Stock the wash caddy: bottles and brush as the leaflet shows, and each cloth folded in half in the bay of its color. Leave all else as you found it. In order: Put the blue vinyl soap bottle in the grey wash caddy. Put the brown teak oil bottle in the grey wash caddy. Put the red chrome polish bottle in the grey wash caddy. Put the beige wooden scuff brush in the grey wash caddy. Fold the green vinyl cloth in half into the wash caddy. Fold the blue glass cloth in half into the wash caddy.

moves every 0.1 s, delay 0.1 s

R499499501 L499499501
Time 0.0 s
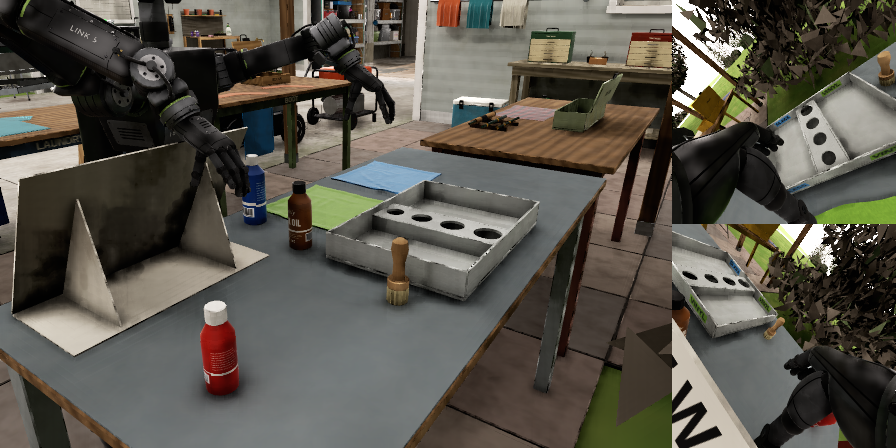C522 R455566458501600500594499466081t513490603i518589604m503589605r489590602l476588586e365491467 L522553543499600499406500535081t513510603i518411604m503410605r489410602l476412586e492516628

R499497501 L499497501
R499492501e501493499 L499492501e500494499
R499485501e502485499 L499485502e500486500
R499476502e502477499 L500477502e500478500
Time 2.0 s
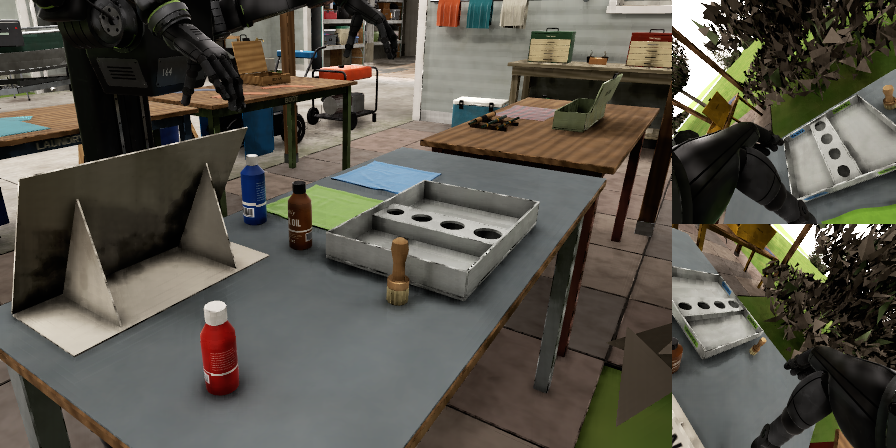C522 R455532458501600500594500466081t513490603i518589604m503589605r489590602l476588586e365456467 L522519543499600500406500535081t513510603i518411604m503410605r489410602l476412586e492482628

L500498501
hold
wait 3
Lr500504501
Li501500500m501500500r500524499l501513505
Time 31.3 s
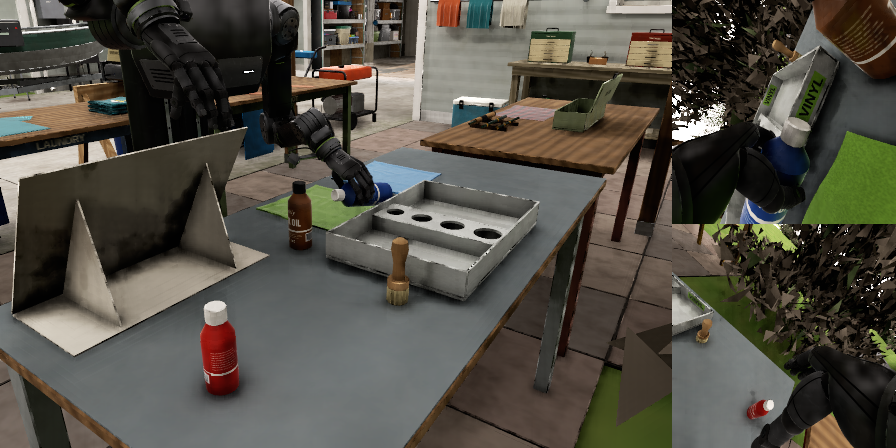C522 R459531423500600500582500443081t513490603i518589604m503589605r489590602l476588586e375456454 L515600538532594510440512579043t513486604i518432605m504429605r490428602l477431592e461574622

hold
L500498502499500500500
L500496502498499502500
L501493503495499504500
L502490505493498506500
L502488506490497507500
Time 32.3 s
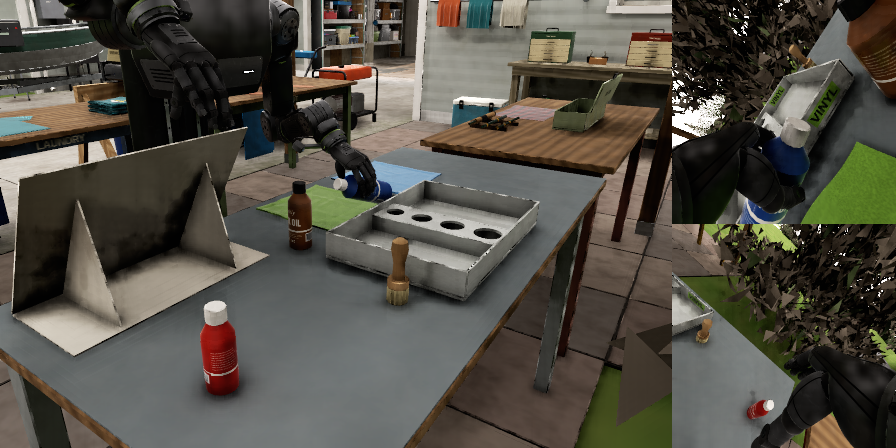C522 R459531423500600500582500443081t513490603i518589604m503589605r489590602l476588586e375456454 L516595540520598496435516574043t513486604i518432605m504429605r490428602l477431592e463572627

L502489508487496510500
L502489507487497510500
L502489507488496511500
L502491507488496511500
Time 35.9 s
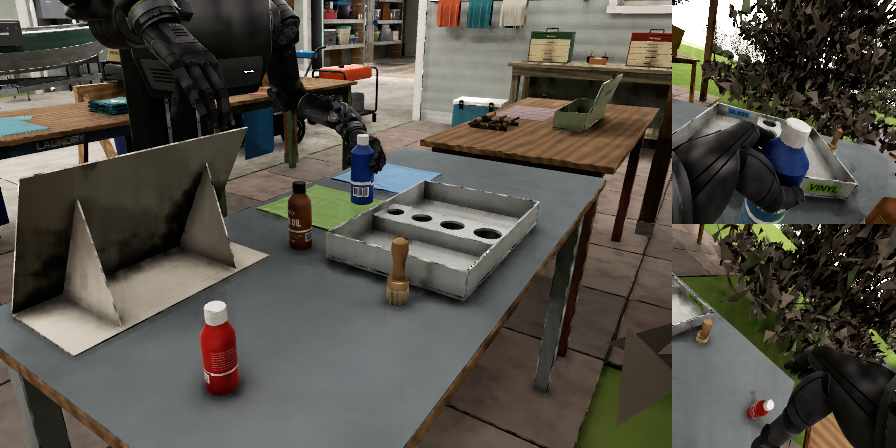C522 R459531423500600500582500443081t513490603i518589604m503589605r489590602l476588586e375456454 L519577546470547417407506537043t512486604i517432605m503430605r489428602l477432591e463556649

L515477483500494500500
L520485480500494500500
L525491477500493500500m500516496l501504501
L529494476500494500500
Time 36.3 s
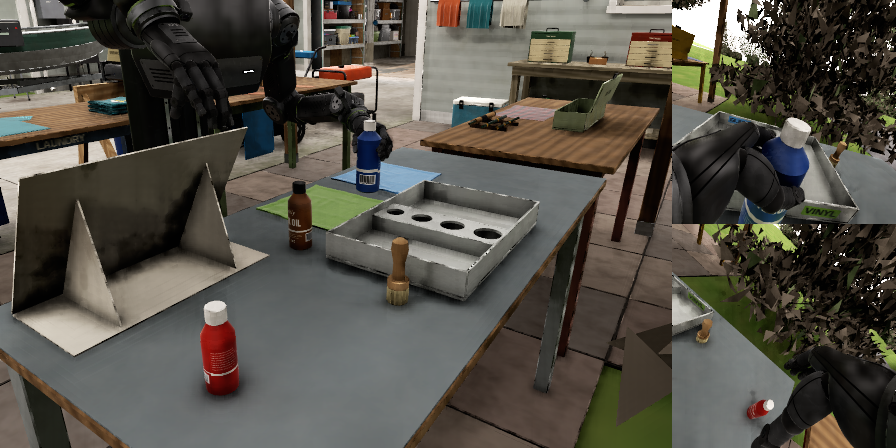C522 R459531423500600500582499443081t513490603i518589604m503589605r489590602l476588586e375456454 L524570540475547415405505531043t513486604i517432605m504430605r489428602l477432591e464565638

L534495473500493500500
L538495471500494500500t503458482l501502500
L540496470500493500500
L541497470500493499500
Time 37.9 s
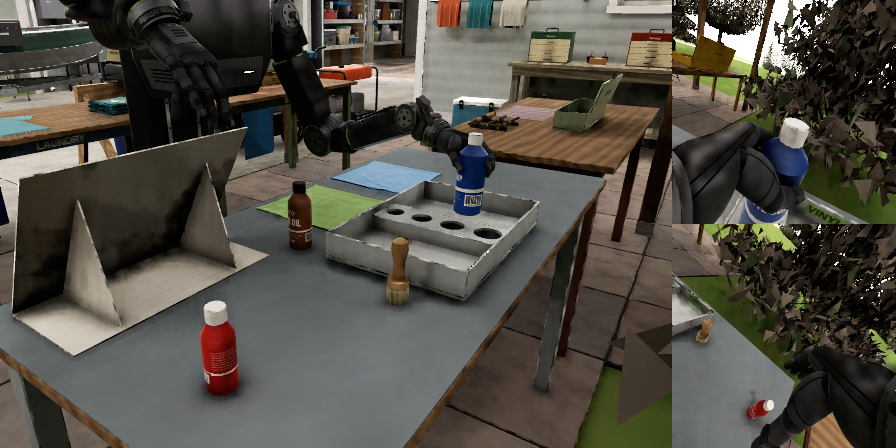C522 R459531423500600500582499443081t513490603i518589604m503589605r489590602l476588586e374456454 L576570500504547412400504498042t513486604i517432605m504430605r490428602l477432592e500571588

L518510487e514491487
L512515492e510494492
L506517496e507496498
L502515499e505498501
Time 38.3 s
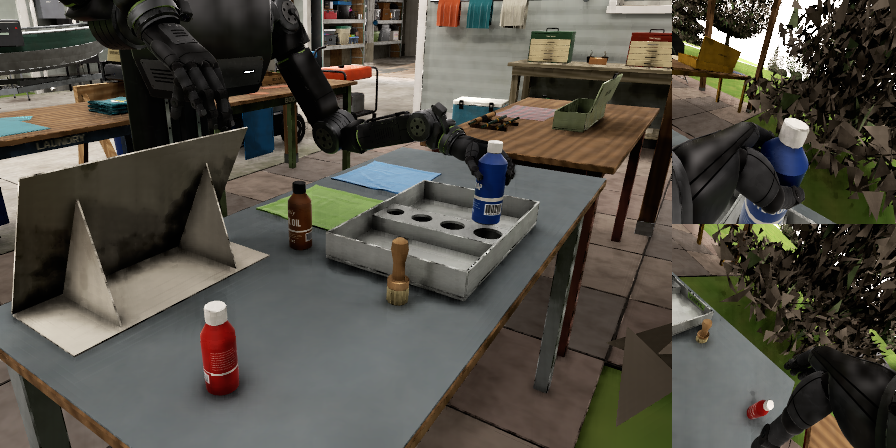C522 R459531423500600500582500443081t513490603i518589604m503589605r489590602l476588586e374456454 L582574495507547412400505495042t513486604i517432605m504430605r490428602l477432592e504569585

Le503498501
hold
hold
Lt502458482
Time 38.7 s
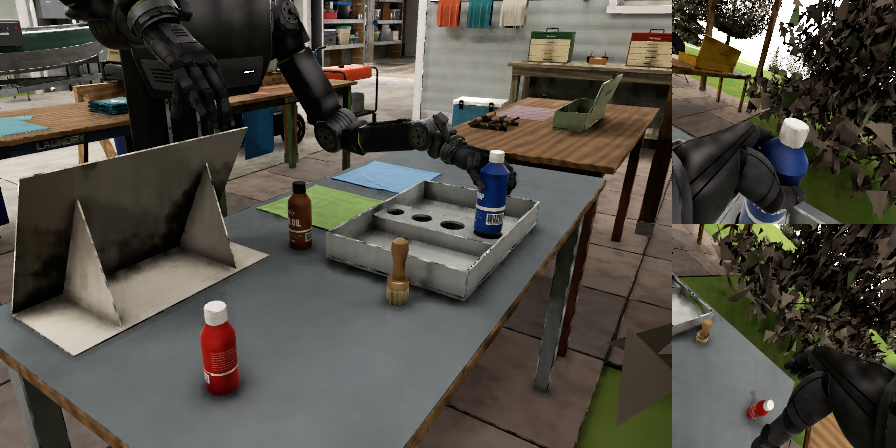C522 R459531423500600500582500443081t513490603i518589604m503589605r489590602l476588586e374455454 L583577495507547412400505495042t513486604i517432605m504430605r490428602l477432592e504569586

hold
hold
L500499502
L501500503
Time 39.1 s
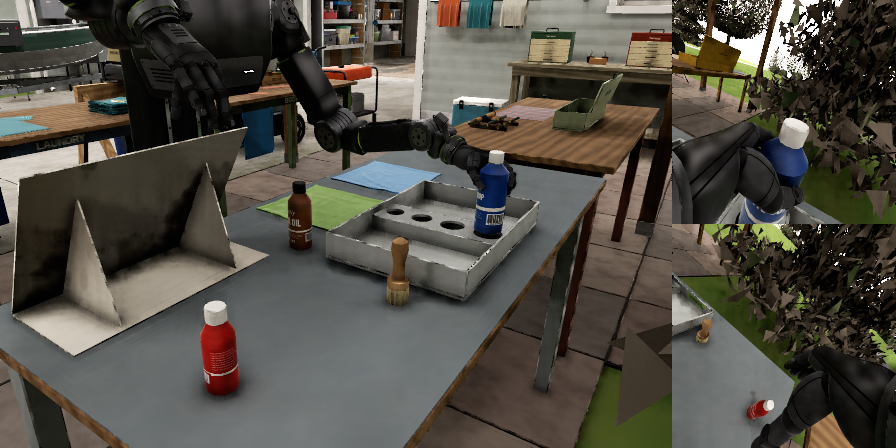C522 R459531423500600500582500443081t513490603i518589604m503589605r489590602l476588586e374455454 L583577495507547412400505495042t512486604i517432605m504430605r490428602l477432592e504569586

L502501504
L502503504
L502505504
L501508503
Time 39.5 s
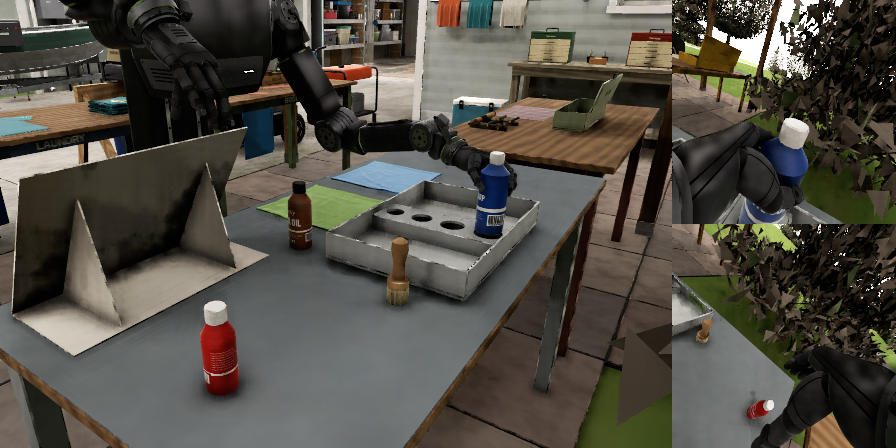C522 R459531423500600500582500443081t513490603i518589604m503589605r489590602l476588586e374455454 L584578495507547412400505495042t512486604i517432605m504430605r490428602l477432592e504569586

L500510502
L499511501
L499512501
L500512502
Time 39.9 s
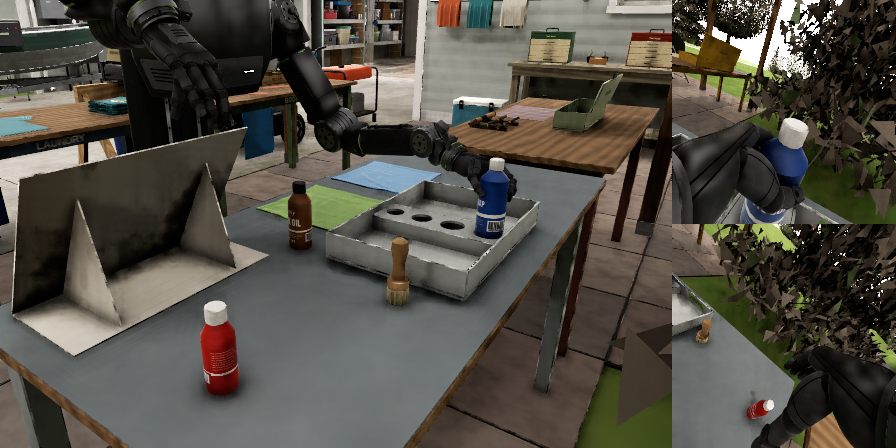C522 R459531423500600500582500443081t513490603i518589604m503589605r489590602l476588586e374455454 L584582496507547412400505495042t512486604i517432605m504430605r490428602l477432592e504569586

L500511502
L501511502
L500509502501500500500
L500507503
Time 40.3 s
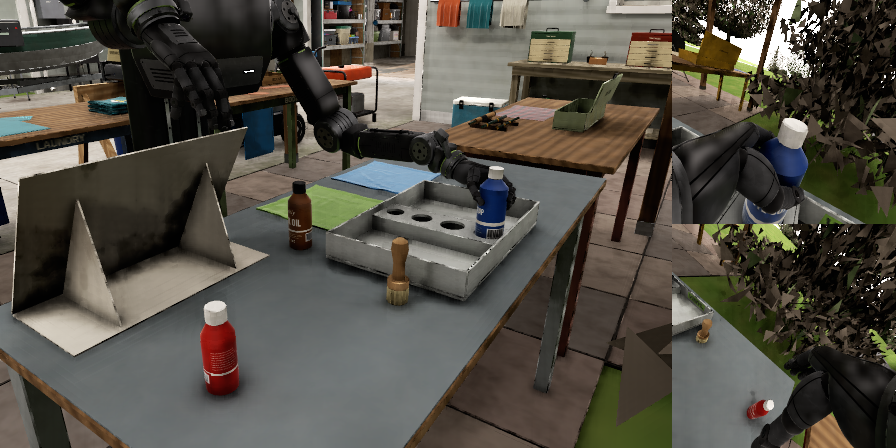C522 R459531423500600500582500443081t513490603i518589604m503589605r489590602l476588586e374455454 L584586496507547412400505495042t512486604i517432605m504430605r490428602l477432592e504569586

L499505503
L499503502500500500500
hold
hold
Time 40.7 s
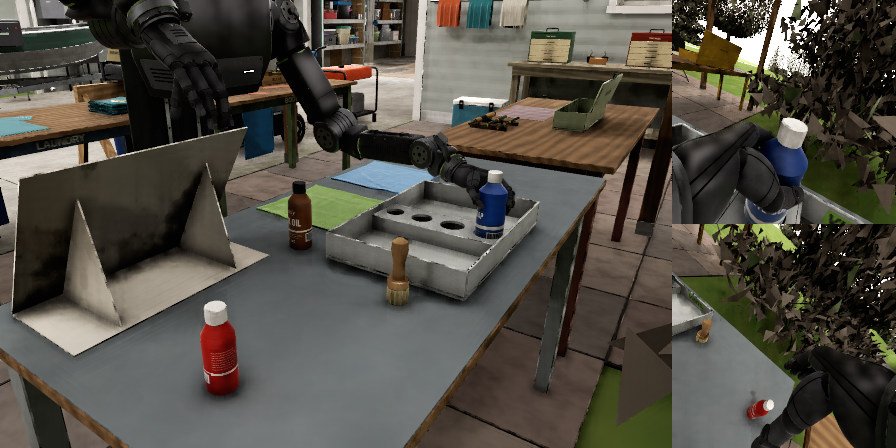C522 R459531423501600500582499443081t513490603i518589604m503589605r489590602l476588586e374455454 L584588496507547412400505495042t512486604i517432605m504430605r490428602l477432592e504569586

hold
L500501502
L500502502t500467488i500516498m500512497r500505500l501502500
L500503502t499488498i500505500m500504499r500502500l500501500
L499503502t500501500i500499500m500499500r500499500l500499500
Lt500501500i500499500m500499500r500498500l500498500
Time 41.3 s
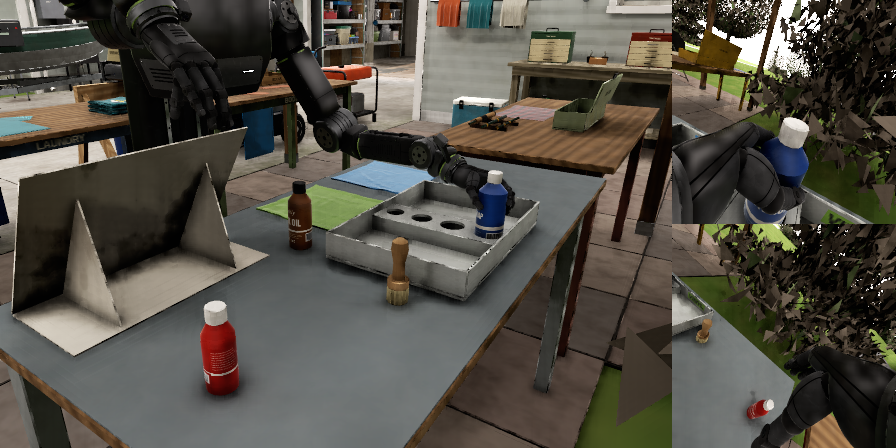C522 R459531423501600500582499443081t513490603i518589604m503589605r489590602l476588586e374455454 L584588496507547412400505495044t513487604i517432605m504429605r490428602l477432592e504569586

Lt499501500i499498500m500498500r500498500
Lt499501500i499498500m500498500r500497500l500497500
Lt499505500i500495500m500494500r500495500l500494500
Lt499511499i501492500m500491500r500492500l500494499
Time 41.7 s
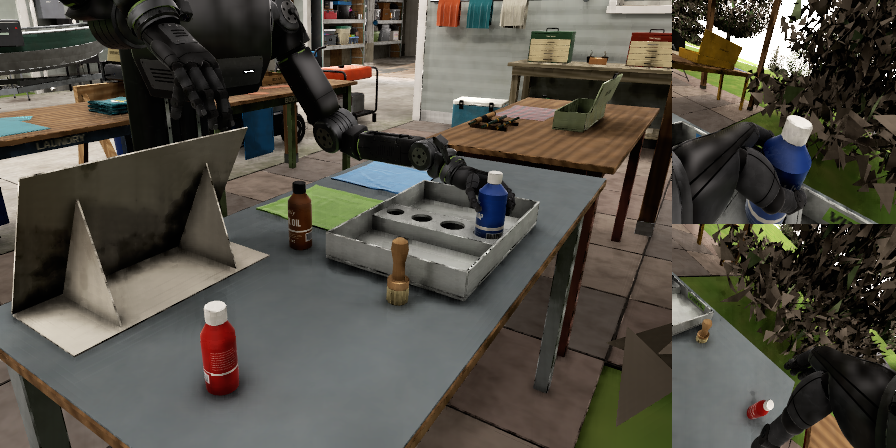C522 R459531423500600500582500443081t513490603i518589604m503589605r489590602l476588586e374455454 L584589496507548412400505495052t513491604i517428605m504425605r490424602l477427592e503569586

Lt499510500m500494500r500495500l500498500
Lt500504500i500498500m500499500r500499500l500499500
Lt500503500i500497500m500498500r500498500l499495498
Lt500507500i500492500m500492500r500493500l499491496
Lm500493500l499491496
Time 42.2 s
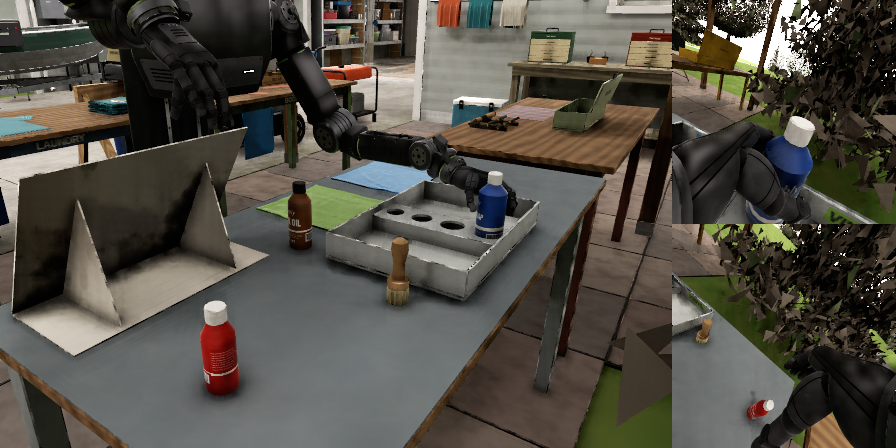C522 R459531423500600500582500443081t513490603i518589604m503589605r489590602l476588586e374455454 L584589496507548412400505495069t512501604i517420605m504419605r490418602l477423591e503569586

Lm500498500r500498500l500494497
Ll500496498
Lr500501500
hold
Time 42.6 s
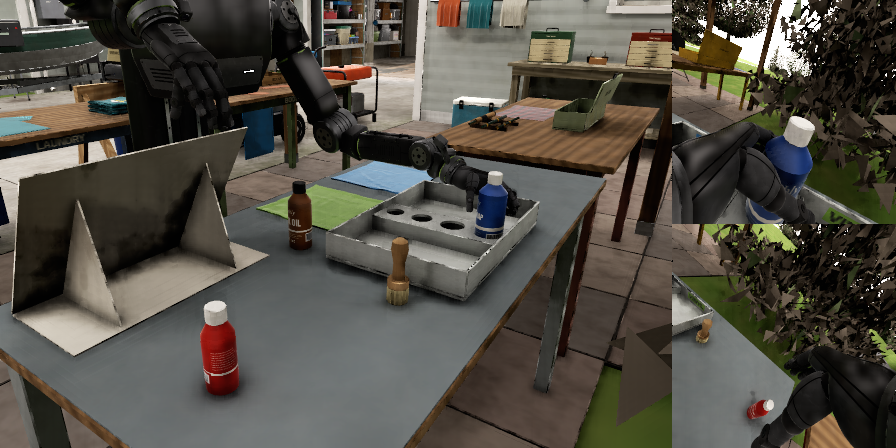C522 R459531423500600500582500443081t513490603i518589604m503589605r489590602l476588586e374455454 L584589496507548412400505495080t512507604i517414605m504414605r490414602l477417588e503569586

hold
L500498504t500501500m500499500r500499500
L500496509t500502500i500499500m500498500r500498500l500499499
L500492518
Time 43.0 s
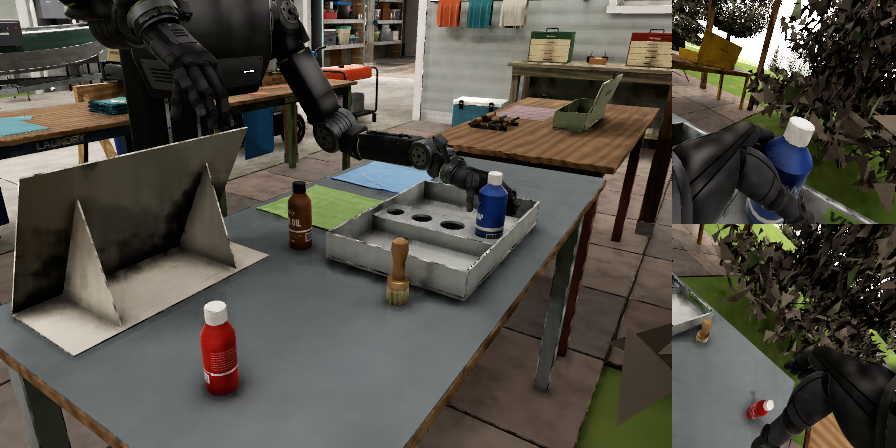C522 R459531423500600500582500443081t513490603i518589604m503589605r489590602l476588586e374455454 L584588496507548412400505495081t512508604i518414605m504414605r490413602l477415587e503569586

L499487527i500499500
L498481535
L497477541
L495476539
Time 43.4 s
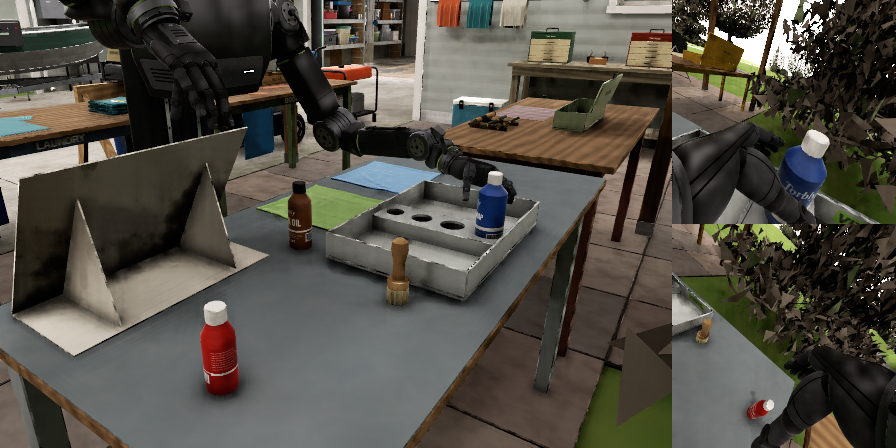C522 R459531423500600500582500443081t513490603i518589604m503589605r489590602l476588586e374455454 L583583506507548412400505495081t512509604i518413605m504413605r490412602l478416588e503570596

L492479534
L485486525500502500500
L478492518
L470496514501504500500
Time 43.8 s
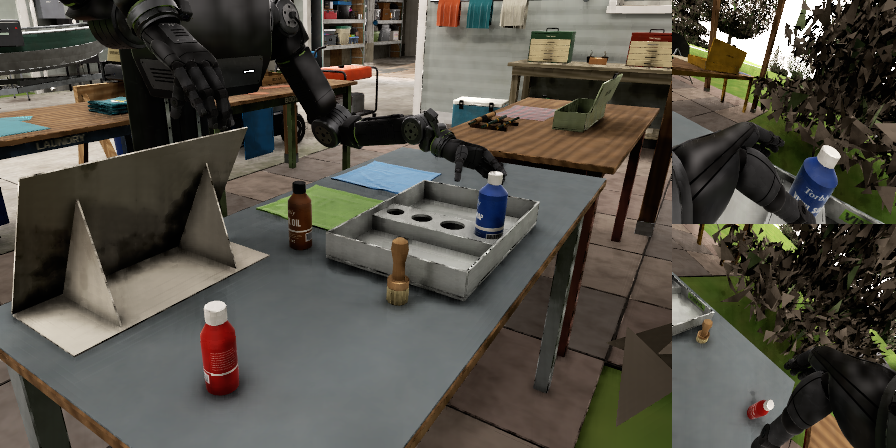C522 R459531423500600500582500443081t513490603i518589604m503589605r489590602l476588586e374455454 L580578515506548412400505495081t512509604i518413605m504413605r490412602l478416588e501570604

L463497514501505500500
L458498515501507500500e484500532
L453498515501508500500e482498534
L450498514502509500500e482496534
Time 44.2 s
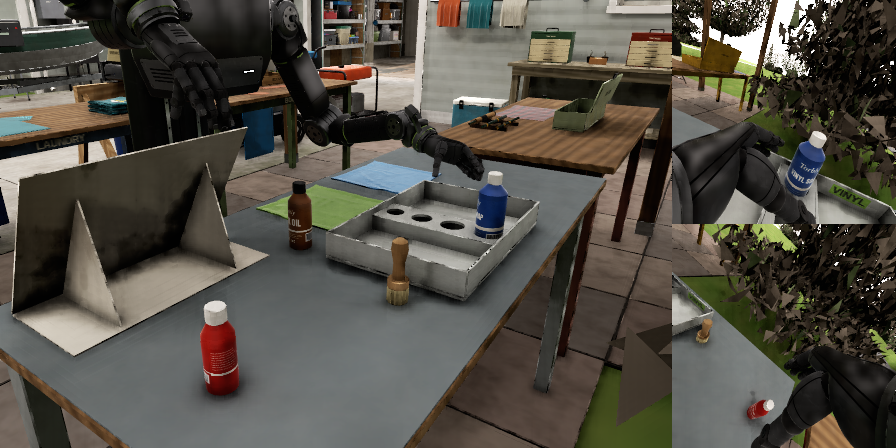C522 R459531423500600500582500443081t513490603i518589604m503589605r489590602l476588586e374456454 L568577520502549413400505501081t512509604i518413605m504413605r490412602l478416588e495571612

L448498514502509500500e480495533
L448498513502509500500
L448498512501509500500
L450499510501509501500
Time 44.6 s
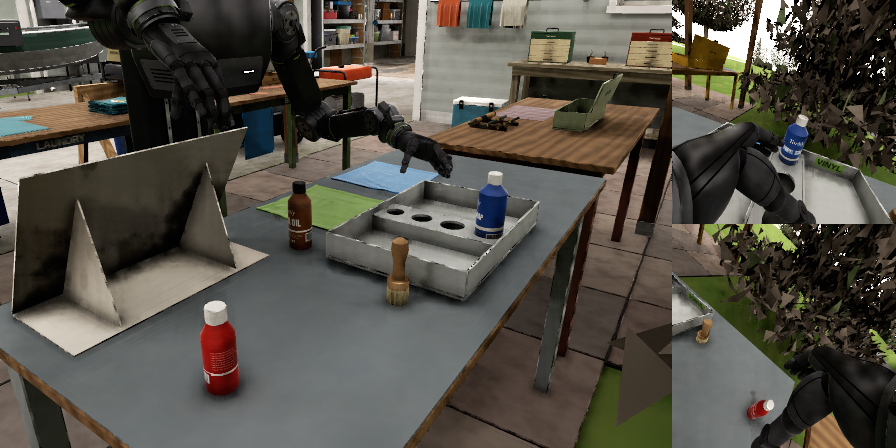C522 R459531423500600500582500443081t513490603i518589604m503589605r489590602l476588586e374456454 L549577524493552415401505511081t512509604i518413605m504413605r490412602l478416588e486569625

L452500509501508501500
L455501507501507501500
L456501506500507500500
L457503505500506500500
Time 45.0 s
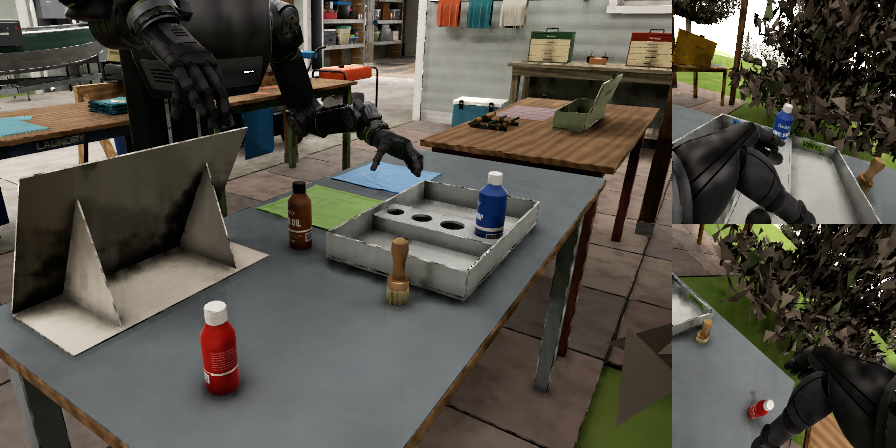C522 R459531423500600500582500443081t513490603i518589604m503589605r489590602l476588586e374456454 L536577526487552416402505518081t512509604i518413605m504413605r490412602l478416588e481568631

L457506503500506500500
L456508501500505500500
L455510498499505500500t501499500i500501500
L456512496499504501500
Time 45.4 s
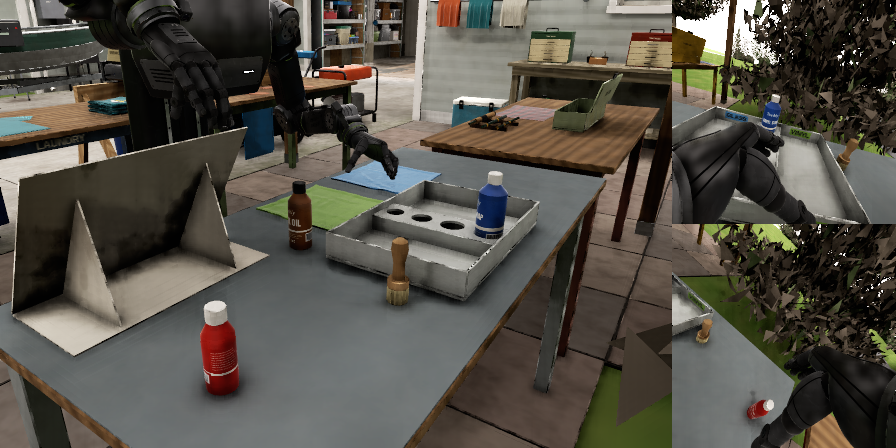C522 R459531423500600500582500443081t513490603i518589604m503589605r489590602l476588586e375456454 L520579527481553417403505525081t512508604i518413605m504413605r490412602l478416588e470567635

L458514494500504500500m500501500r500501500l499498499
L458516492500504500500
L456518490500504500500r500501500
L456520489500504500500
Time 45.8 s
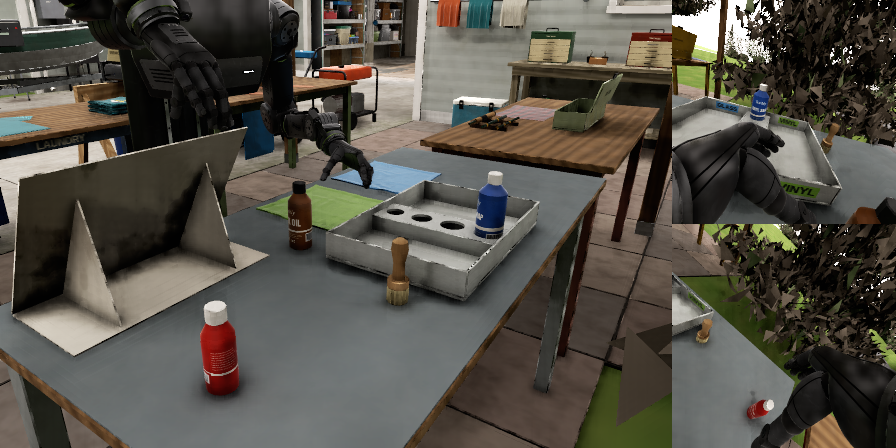C522 R459531423500600500582500443081t513490603i518589604m503589605r489590602l476588586e375456454 L505584524478552418404505529081t513508604i518414605m504414605r490413602l477416588e459568634

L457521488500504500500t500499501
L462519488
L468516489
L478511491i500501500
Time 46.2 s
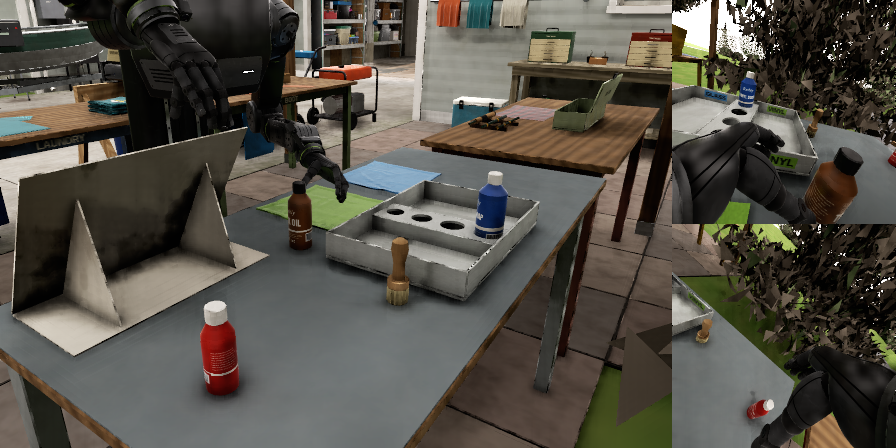C522 R459531423500600500582499443081t513490603i518589604m503589605r489590602l476588586e375456454 L494590520475552418405505532081t513507604i518414605m504414605r490413602l477416588e451568631

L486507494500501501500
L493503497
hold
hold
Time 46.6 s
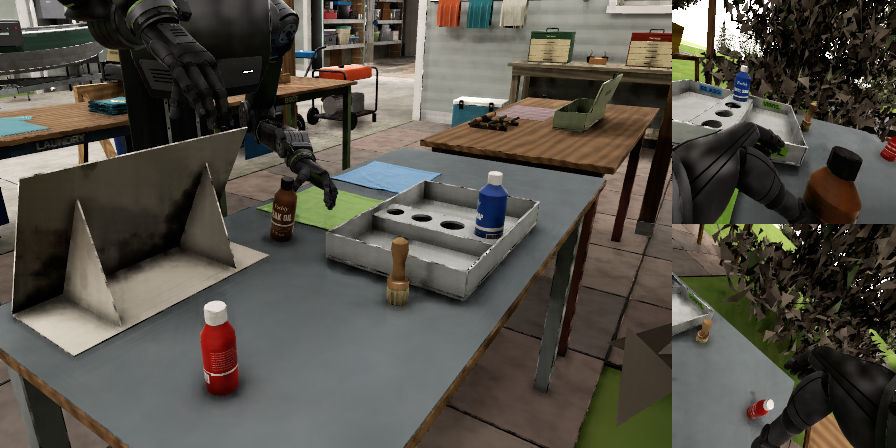C522 R459531423500600500582499443081t513490603i518589604m503589605r489590602l476588586e375456454 L489593517474552419406504533080t513507604i518415605m504414605r490413602l477416588e446568629

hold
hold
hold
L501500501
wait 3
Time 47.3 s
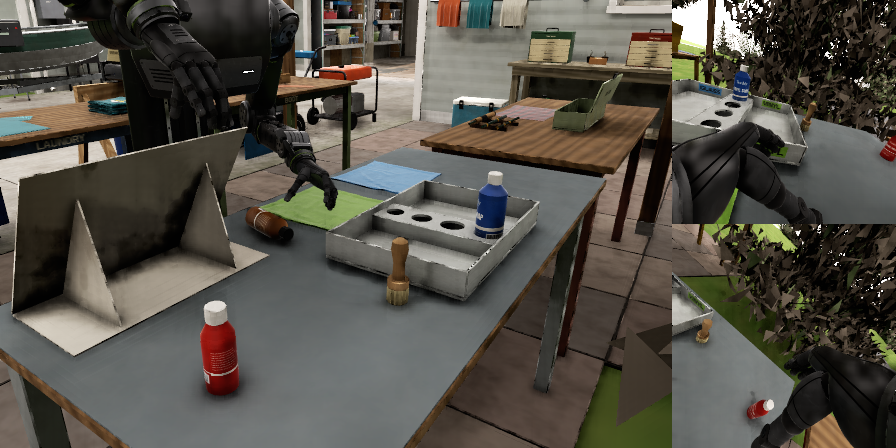C522 R459531423501600500582499443081t513490603i518589604m503589605r489590602l476588586e375456454 L489593517474552419406504533080t513507604i518415605m504414605r490413602l477416588e446568628

hold
L501497502500502499500
L502494504500503499500
L505488506500506499500
L508483509500509498500e540496520
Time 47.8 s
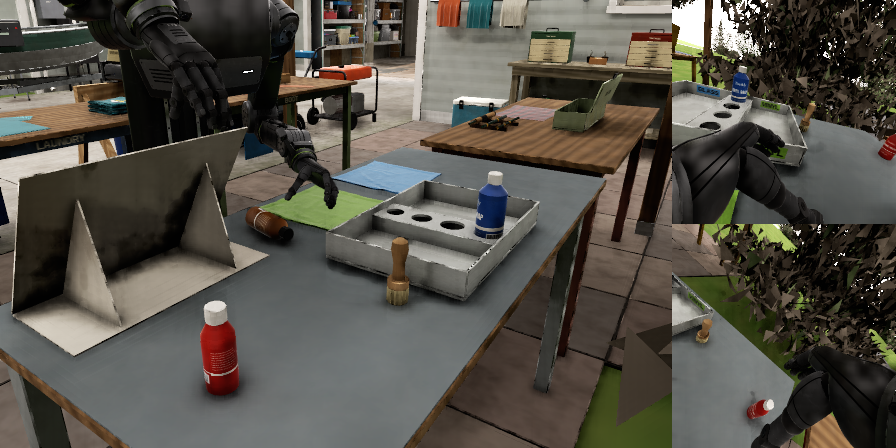C522 R459531423501600500582499443081t513490603i518589604m503589605r489590602l476588586e375456454 L489592518473553419406505535080t513507604i518415605m504414605r490413602l477416588e448568629

L511478511500512498500e555492524
L512476513501514497500e563487526
L511477512501514497500e564484523
L509481510501515497500e562481519
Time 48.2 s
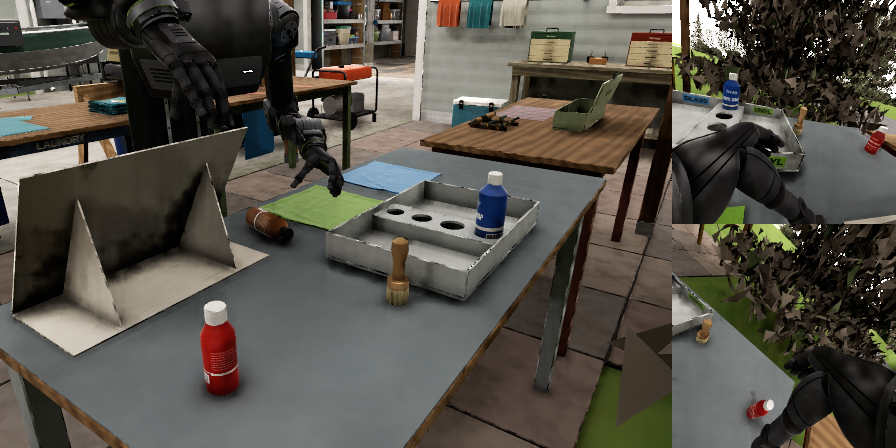C522 R459531423501600500582499443081t513490603i518589604m503589605r489590602l476588586e375456454 L492585521464554424412507547080t513507604i518415605m504414605r490413602l477416588e462566636

L506486507500515497500e559479514
L504490505500515497500m500501500r500501500
L502492505500515497500
L502492505501515496500l500499500
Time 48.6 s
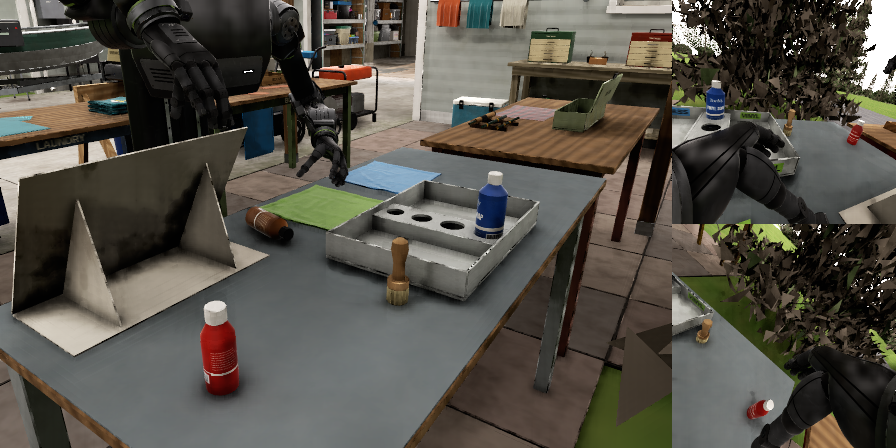C522 R459531423500600500582499443081t513490603i518589604m503589605r489590602l476588586e375456454 L494581523454556431421510561080t513507604i518415605m504414605r490414602l477416588e482560642

L501492505501516496500
L501492504501516496500
L500493504501516497500
L500493503501515497500t500499500i500501500m500501500r500501500
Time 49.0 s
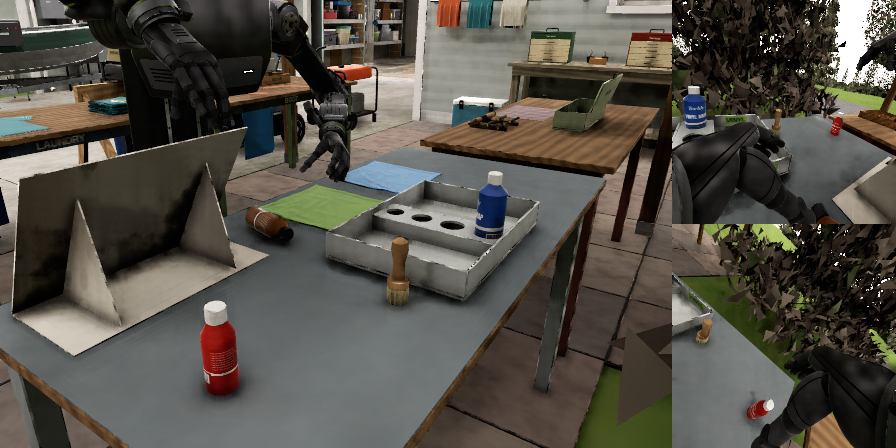C522 R459531423500600500582499443081t513490603i518589604m503589605r489590602l476588586e375456454 L494578525444559442435512575080t513507604i518415605m504414605r490414602l477415587e502549643

L500494503501515497500
L500495503501515497500m499500500
L500495503501515497500m500501500l500501501
L499495502501515497500m500501500
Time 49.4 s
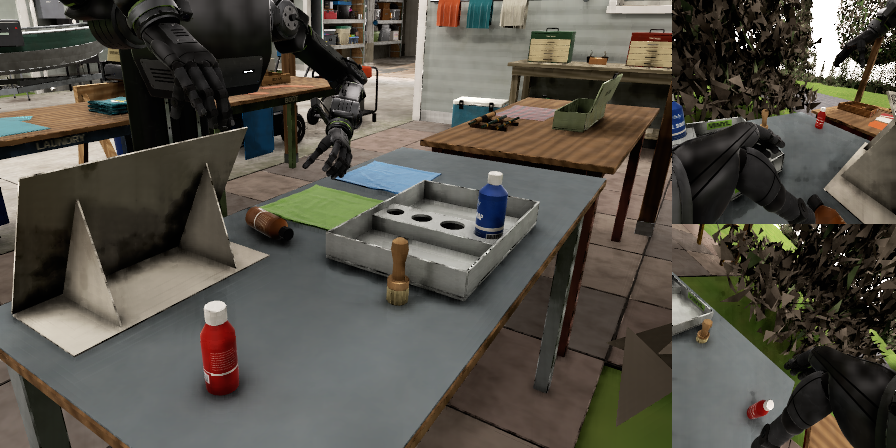C522 R459531423500600500582499443081t513490603i518589604m503589605r489590602l476588586e375456454 L494577526437562453449513585078t513506604i517416605m503415605r490415602l477415587e514540640

L498495502501515497500
L498495502501515497500t500499500i500501500r500501500
L498495502501515497500
L497495502501516497500m500501500
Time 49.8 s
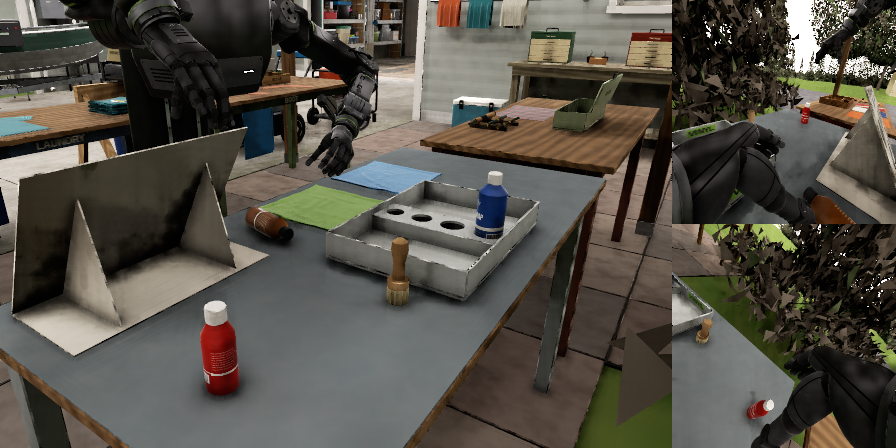C522 R459531423500600500582499443081t513490603i518589604m503589605r489590602l476588586e374455454 L493575527433565463463513592077t513505604i517416605m504416605r490416602l477417588e519536637

L497495502500516497500
L496495502500516497500r500501500
L496496501501515497500
L496497501501515497500t500499500i500501500l499500500
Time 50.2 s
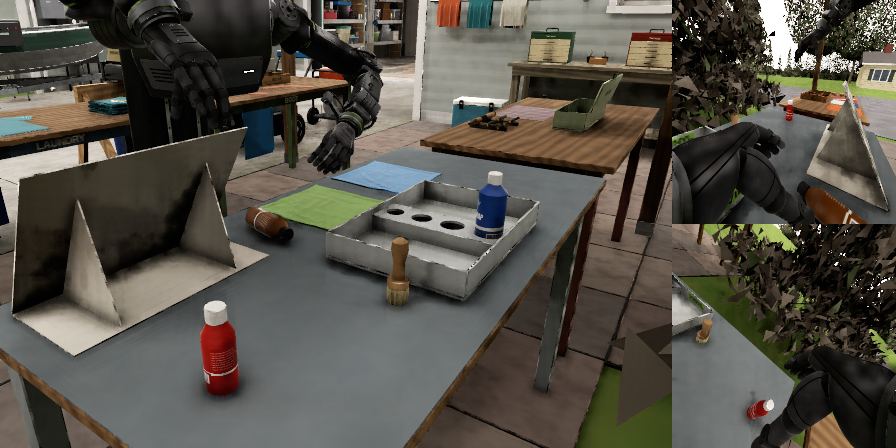C522 R459531423500600500582499443081t513490603i518589604m503589605r489590602l476588586e374456454 L492574528430568478482514597076t513505604i517417605m504417605r490417602l477417588e522536634

L496498500501515497500
L496499501501515497500m500501500
L496499501501515496500
L495499501501515496500
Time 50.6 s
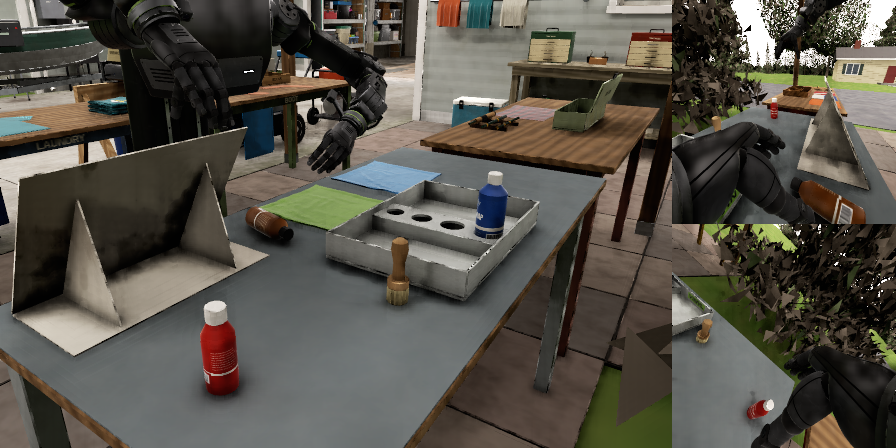C522 R459531423500600500582500443081t513490603i518589604m503589605r489590602l476588586e374456454 L491574528430570491500513599074t513504604i517418605m504417605r490417602l477418589e524538629

L494500500501515496500
L492501499501515497500r500501500l500499500
L491503498501515497500
L491503498501516497500
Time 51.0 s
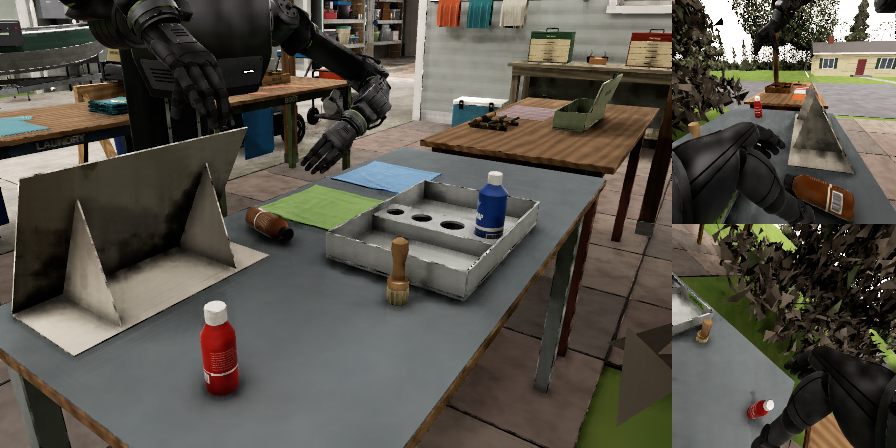C522 R459531423500600500582499443081t513490603i518589604m503589605r489590602l476588586e374455454 L489574528431573502515512598074t513504604i517418605m504418605r490417602l477418589e525539625

L490505498501516496500
L489505498501515496500t500499500i500501500m500501500
L488506498501515496500
L488506498501515497500
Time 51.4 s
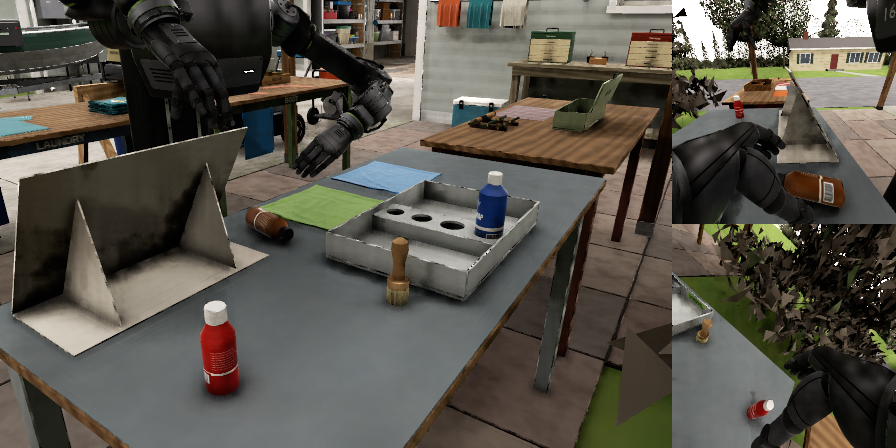C522 R459531423500600500582500443081t513490603i518589604m503589605r489590602l476588586e374455454 L486576527437576516534509593072t513503605i517419605m504418605r490417602l477417589e527543616

L488506497501515497500
L487507497500515497500r500501500l500501500
L486508496500515496500
L484510496501515496500e502505472
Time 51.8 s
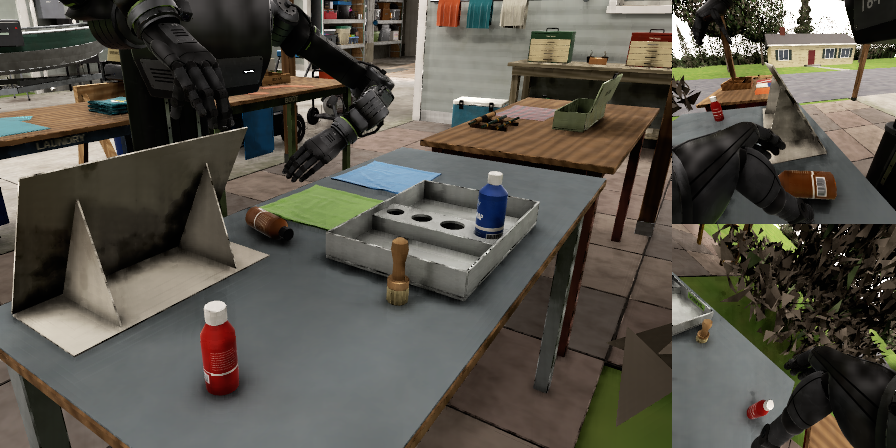C522 R459531423500600500582499443081t513490603i518589604m503589605r489590602l476588586e374455454 L482578527442577526548507587072t513503604i517419605m504418605r490418602l477418589e528545610

L483511495501515496500l500501501e502505470
L483511495501515497500e501505470
L482512495501515497500e501503469
L483511496501515497500t500499500m500501500l500499500e503498469
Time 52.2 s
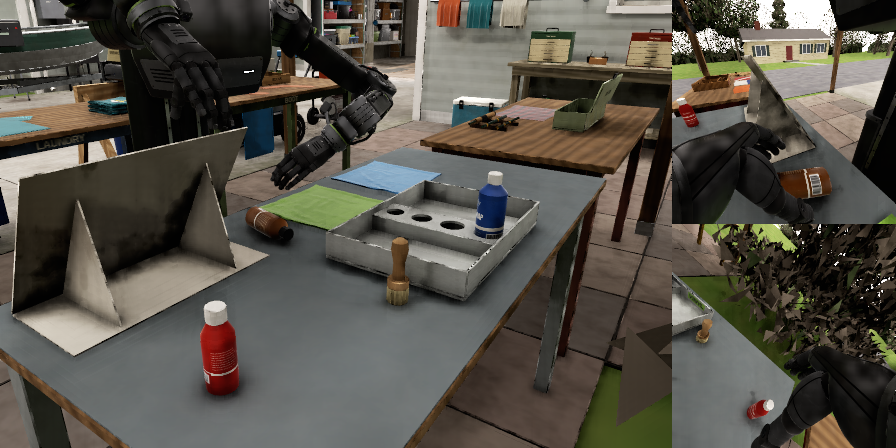C522 R459531423500600500582500443081t513490603i518589604m503589605r489590602l476588586e374456454 L477582525450579536563504578072t513503604i517419605m504418605r490418602l477419589e528547601

L484510497500513497500l500499500e504495471
L487508497500511497500e504494476
L490505498500508498500e503494482
L493503499e503494487
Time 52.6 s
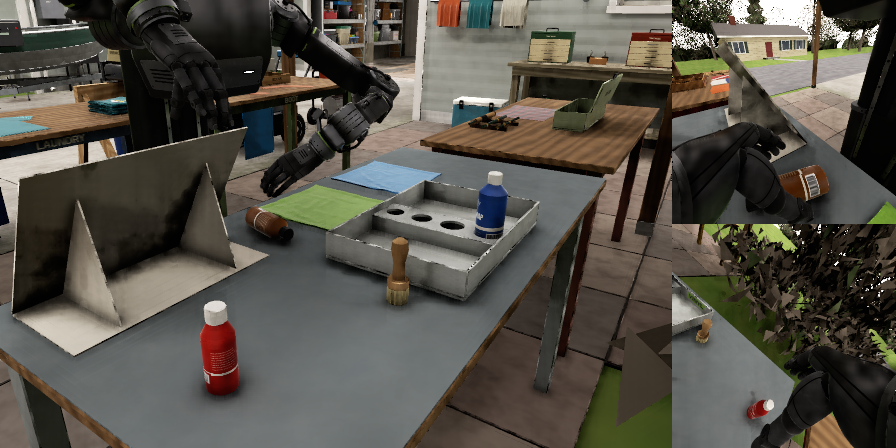C522 R459531423500600500582500443081t513490603i518589604m503589605r489590602l476588586e374456454 L472586524459580544574501567070t513502605i517419605m504419605r490418602l477419589e530545590

L496501501500503499500
hold
hold
hold
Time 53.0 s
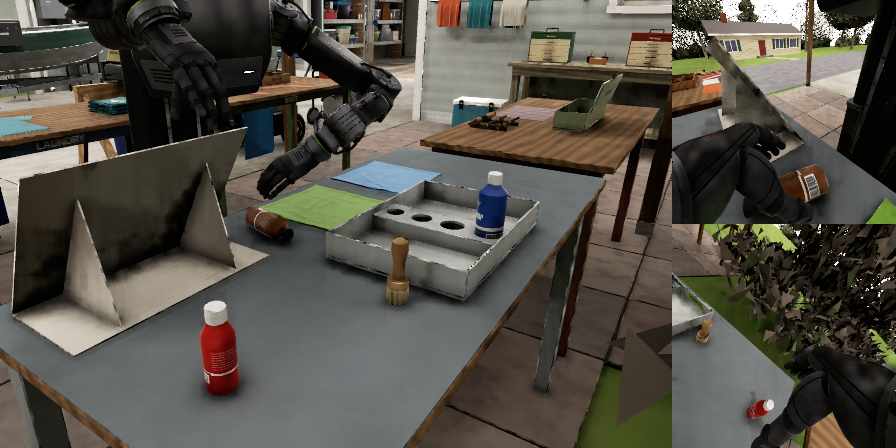C522 R459531423500600500582500443081t513490603i518589604m503589605r489590602l476588586e374456454 L471586524461580545576500565070t513502605i517419605m504419605r490418602l477418589e530544588

L499502501
L498504500
L495509499
L492513498500499500500
L490518497
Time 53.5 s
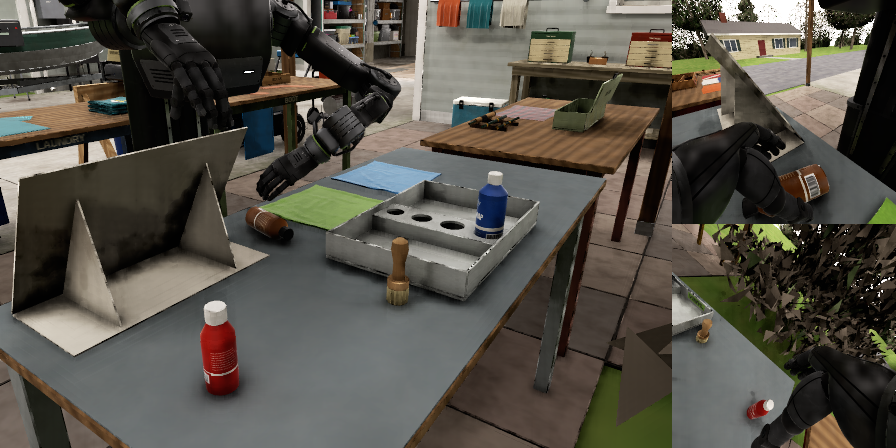C522 R459531423500600500582499443081t513490603i518589604m503589605r489590602l476588586e374456454 L470588523461580545576500565070t513502605i517419605m504419605r490418602l477418589e529546587

L490522496
L492524497
L495524498
L498524499
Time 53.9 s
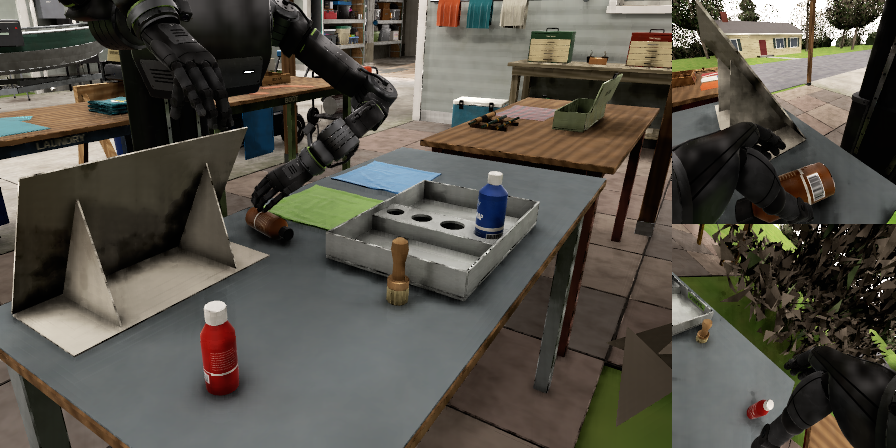C522 R459531423500600500582499443081t513490603i518589604m503589605r489590602l476588586e374456454 L468594522461580545576500565070t513502605i517419605m504419605r490418602l477418589e527548585

L499524499i500501500r500501500
L499525499
L499525499i500502500r500502500
L498522500t500494501i500504501m500502500l500501501
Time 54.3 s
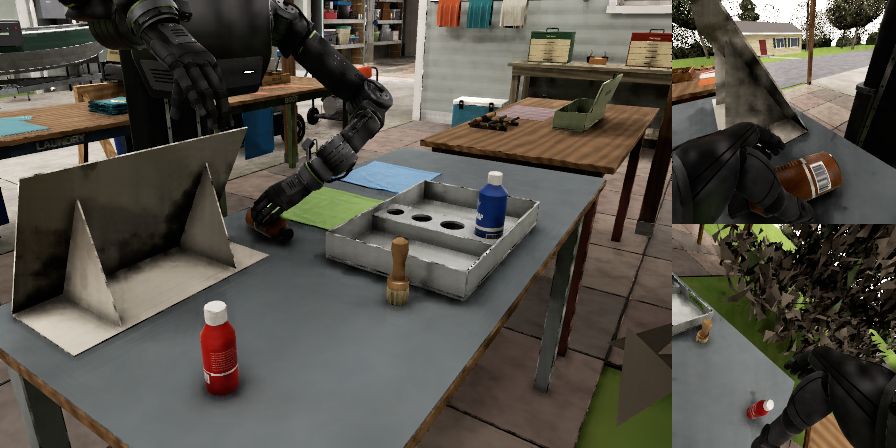C522 R459531423500600500582500443081t513490603i518589604m503589605r489590602l476588586e374456454 L467603521461580545576500565070t513502605i517420605m504419605r490419602l477418589e524553584

L499518501t499498500i500501500l500501500
L499513502t500496500i500503500m500501500l500502501
L500508501t500502500i500499500m500501500
L500504501t500502500
